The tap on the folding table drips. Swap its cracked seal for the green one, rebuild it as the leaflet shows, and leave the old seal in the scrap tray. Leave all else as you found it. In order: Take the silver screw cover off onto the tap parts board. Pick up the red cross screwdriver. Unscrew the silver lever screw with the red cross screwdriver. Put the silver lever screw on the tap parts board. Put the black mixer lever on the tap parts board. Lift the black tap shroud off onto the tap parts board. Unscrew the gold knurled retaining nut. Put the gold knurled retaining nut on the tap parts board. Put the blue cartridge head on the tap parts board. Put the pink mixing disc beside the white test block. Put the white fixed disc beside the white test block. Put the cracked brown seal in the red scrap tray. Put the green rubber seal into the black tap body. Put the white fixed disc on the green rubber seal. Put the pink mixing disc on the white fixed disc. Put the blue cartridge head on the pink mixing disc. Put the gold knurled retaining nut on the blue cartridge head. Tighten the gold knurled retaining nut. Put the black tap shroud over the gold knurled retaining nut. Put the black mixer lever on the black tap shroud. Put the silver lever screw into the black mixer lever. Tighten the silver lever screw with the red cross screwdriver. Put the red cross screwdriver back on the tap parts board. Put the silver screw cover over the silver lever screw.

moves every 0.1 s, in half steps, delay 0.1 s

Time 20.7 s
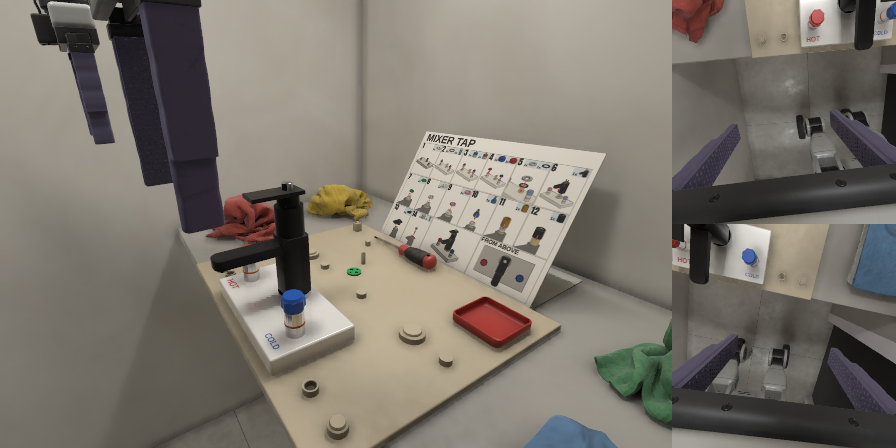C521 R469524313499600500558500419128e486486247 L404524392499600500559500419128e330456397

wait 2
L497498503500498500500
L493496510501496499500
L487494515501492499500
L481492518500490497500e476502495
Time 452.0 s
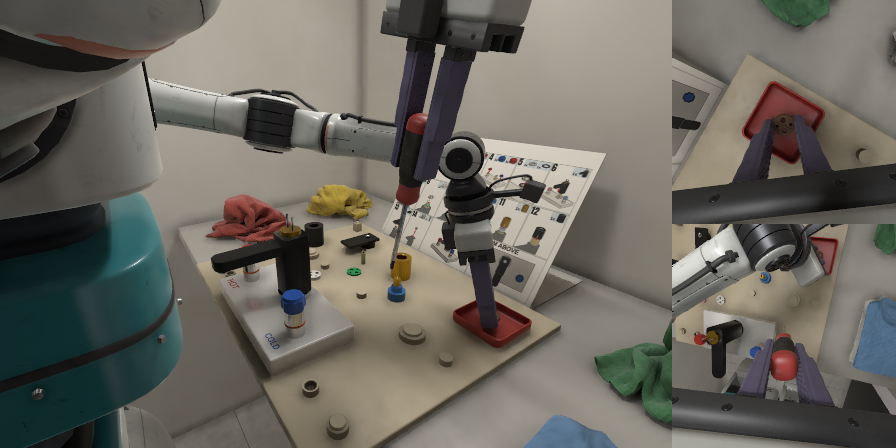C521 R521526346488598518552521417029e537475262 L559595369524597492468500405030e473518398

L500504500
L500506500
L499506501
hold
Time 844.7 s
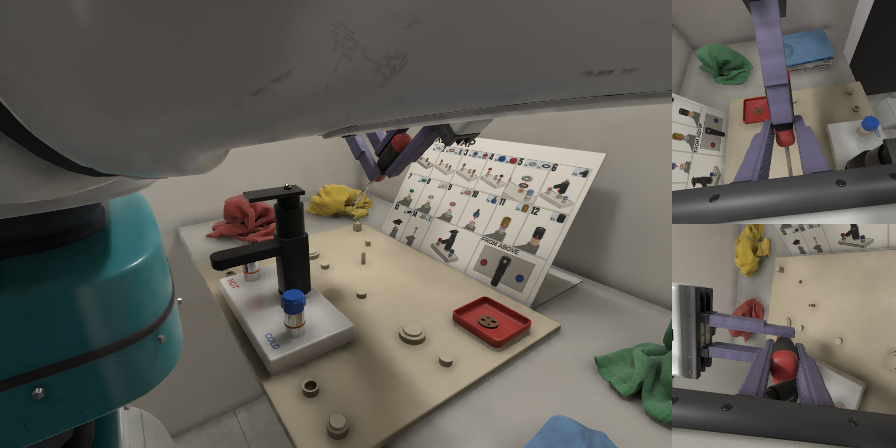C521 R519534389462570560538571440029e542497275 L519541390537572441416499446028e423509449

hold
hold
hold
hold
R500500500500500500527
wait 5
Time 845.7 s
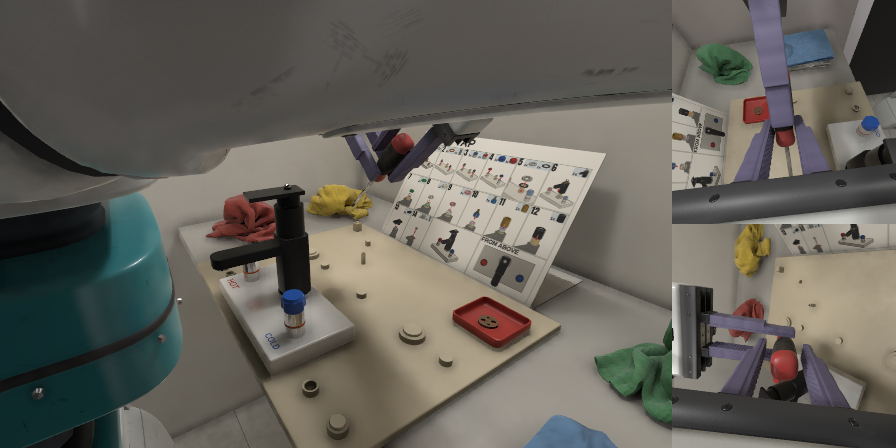C521 R519533389462570560538571440056e542497275 L519541390537572441416499446028e423509449

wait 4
R502496496 L497502503
R506490492 L494504506
R510482487 L494508508
R513476482 L494512511
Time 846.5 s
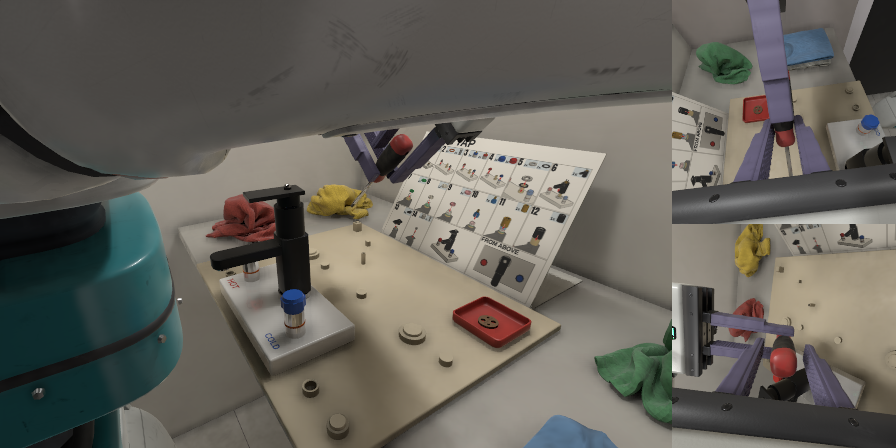C521 R520533388462570560538571440056e542496274 L518541391537572441416499446028e422509449

R517472478 L493516515
R517472478 L490518518
R516472479 L490522524
R515472481 L495526527504500502500
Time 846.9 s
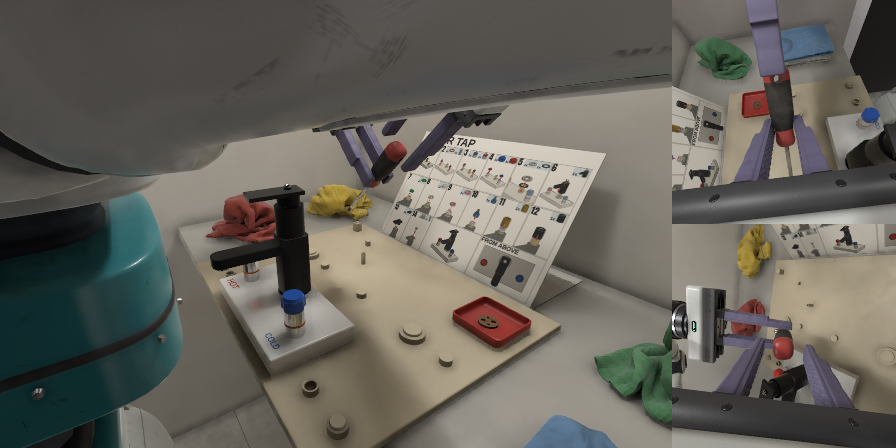C521 R523527384462570560538571440056e542495270 L517545394537571441416499446028e419510450

R515472478 L504530530510500504500
R513474476 L513532531513500507500
R510482482 L519530534514500509500
R506488489 L520532536515500510500e534486492
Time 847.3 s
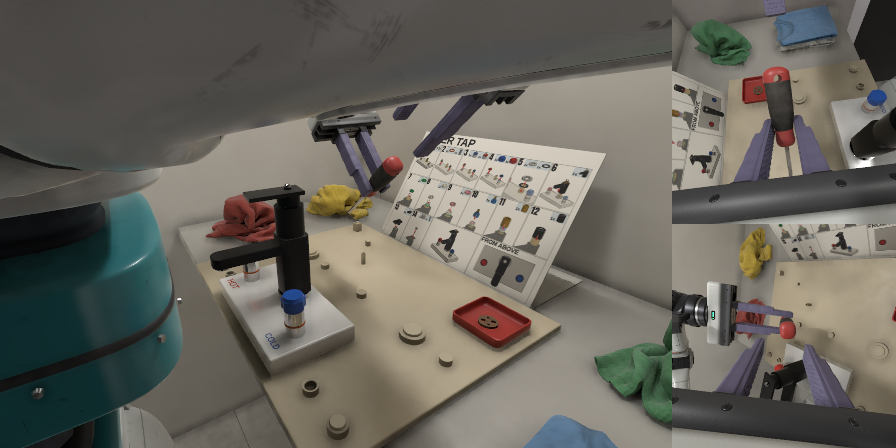C521 R526521379462570560537571440056e542493267 L517551401535576445416500446028e420511450

R502494493 L519532534515500510500
L519530534517500509500
L520530533517500509500
L522530532517500509500
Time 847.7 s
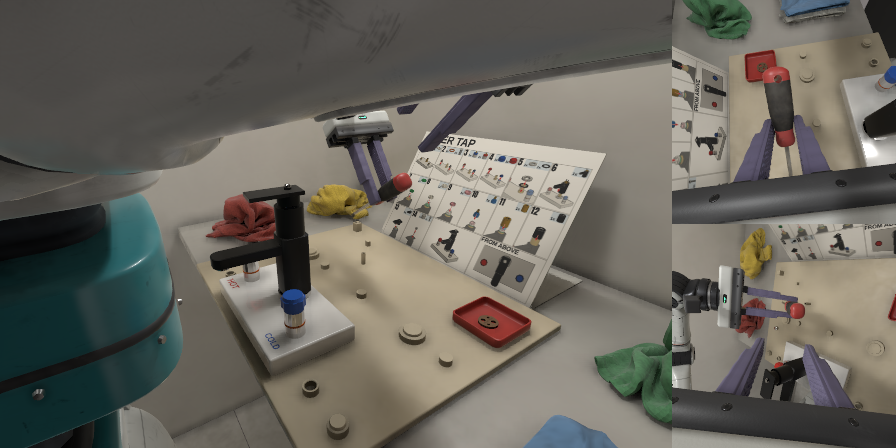C521 R527519377462570560538571440056e542492266 L521558409528584454415499447028e428509447

L519532532517500509500
L519530532517498509500
L519530529517498509500
L521532527517500509500
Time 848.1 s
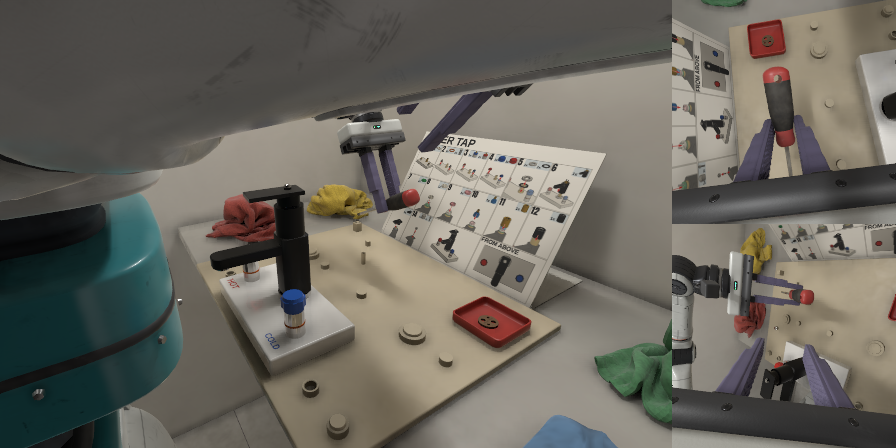C521 R527519377462570560538571440056e542492266 L526565416522591465416500446028e436508444

L521534527515500510500
L522532529515500510500
L523532530518500510500
L525534529518500510500
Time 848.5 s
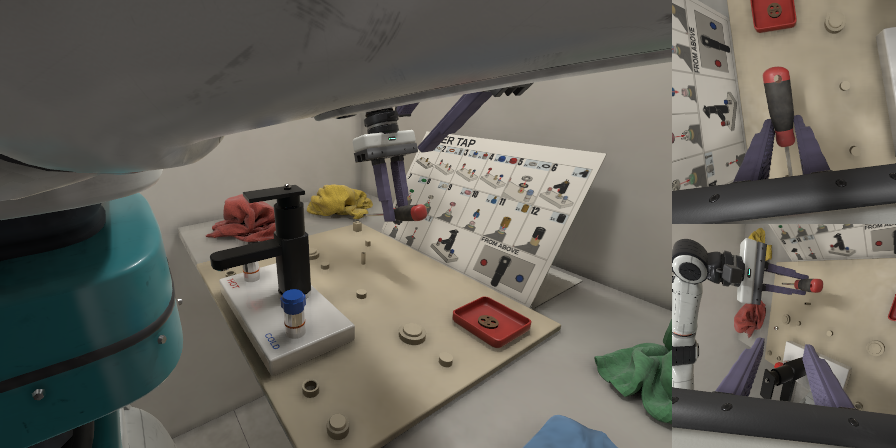C521 R527519377462570560538571440056e542492266 L530572422515596475416499446028e445508438

L523534527517500509500
L522532529515500507500
L518534524515500507500
L517538517513500505500
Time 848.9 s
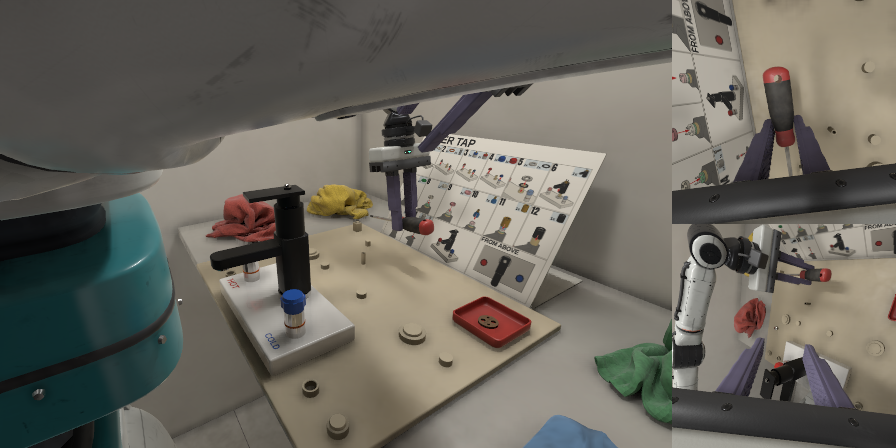C521 R527519377462570560538571440056e542492266 L535580429507599487415499447028e456508429

L512540513508500503500
L508538509504498502500
L506534503503500500500
L503530500
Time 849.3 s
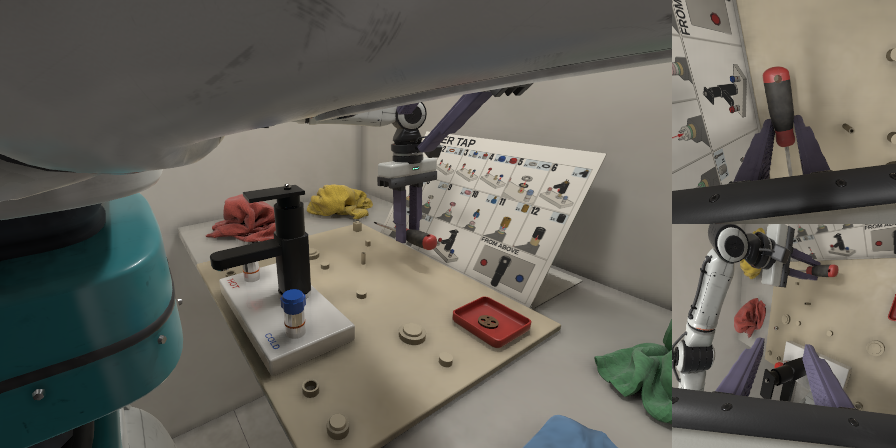C521 R527519377462570560538571440056e542492266 L538588432504600494416500446028e462511422

L501524501
L503518500
L501512499
L500510500
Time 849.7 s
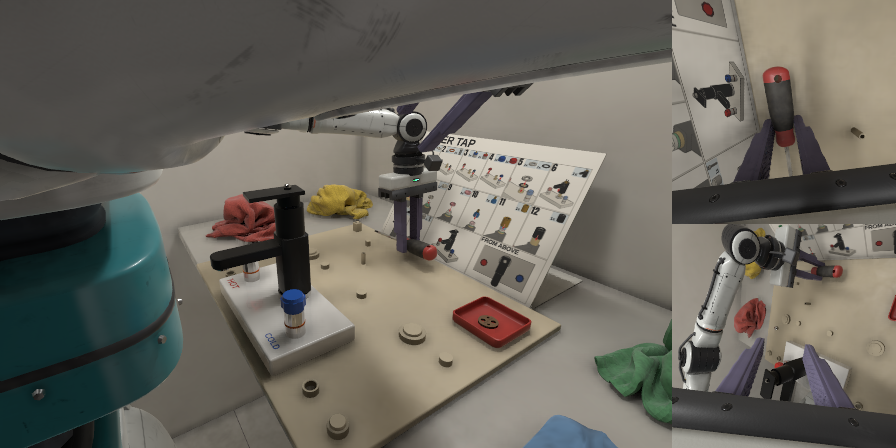C521 R527519377462570560538571440056e542492266 L538594432504600494415500447028e463514419

hold
hold
hold
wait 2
L500502500
